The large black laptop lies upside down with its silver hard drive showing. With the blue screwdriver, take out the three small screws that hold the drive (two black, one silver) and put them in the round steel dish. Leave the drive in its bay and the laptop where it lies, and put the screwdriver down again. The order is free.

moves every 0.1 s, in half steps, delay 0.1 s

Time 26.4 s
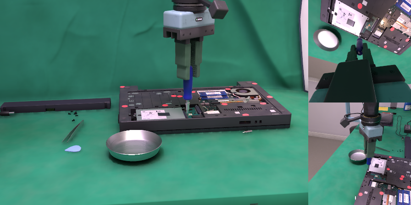C520 R515549431500600500562500579019

R500496500502472499500
R500496500502540499500
R500496500500592500500
R500498500498620501500
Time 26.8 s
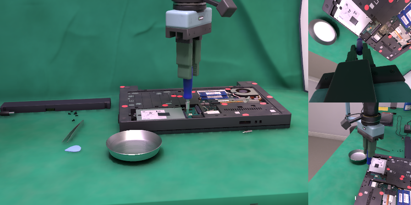C520 R515548431500600500574500568019

R500500500500626500500
R502500499500626500500
R502500499500628500500
R500500500500626500500
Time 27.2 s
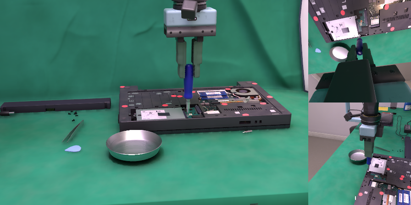C520 R515548431500600500599500486019

R500500500500626500500
R499500498500624500500
R499500498500624500500
R499500498500626500500
